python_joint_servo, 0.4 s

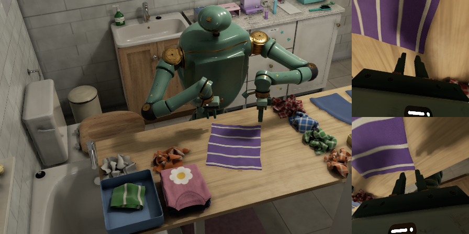R joints 67 38 -60 137 126 -128 162, 335 -108 82, -9 20 -98, -46 -88 -14, 26. L joints 82 38 -74 127 109 -118 9, 434 118 81, 17 -8 -98, -89 41 -19, 24. Torso joints 239. Base. Camera 1736 -583 1243, -77 16 -62, 26 96 -7
right.servo_j([1.171, 0.671, -1.050, 2.392, 2.199, -2.229, 2.835])
right.gripper.move(0.026)
left.servo_j([1.434, 0.671, -1.298, 2.209, 1.911, -2.064, 0.152])
left.gripper.move(0.024)
torso.move(0.239)
base.move(0.000, 0.000, 0.000)

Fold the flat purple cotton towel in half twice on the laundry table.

right.servo_j([1.282, 0.661, -1.101, 2.356, 2.263, -2.229, 2.829])
left.servo_j([1.463, 0.637, -1.279, 2.155, 1.969, -2.095, 0.148])
